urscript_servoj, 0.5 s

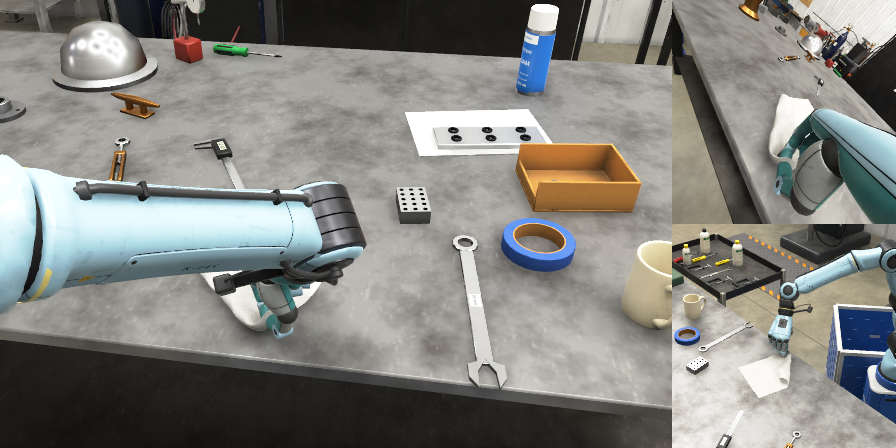R joints 80 11 6 100 42 56 -90, 471 -560 917, 0 0 -100, 98 -21 0, 0, tips 20 46 127, 23 61 129, 8 54 75, -12 51 67, -26 49 61. Camera -60 -275 1500, 66 -48 -58, -59 -81 0
servoj([1.3969, 0.1863, 0.0972, 1.7502, 0.7384, 0.9792, -1.5735])
rq_move(255)
set_thumb([0.020, 0.046, 0.127])
set_index([0.023, 0.061, 0.129])
set_middle([0.008, 0.054, 0.075])
set_ring([-0.012, 0.051, 0.067])
set_little([-0.026, 0.049, 0.061])

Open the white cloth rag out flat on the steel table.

servoj([1.3980, 0.1869, 0.0956, 1.7464, 0.7345, 0.9839, -1.5700])
rq_move(215)
set_thumb([0.020, 0.027, 0.127])
set_index([0.020, 0.084, 0.129])
set_middle([0.008, 0.051, 0.086])
set_ring([-0.012, 0.048, 0.077])
set_little([-0.025, 0.047, 0.070])
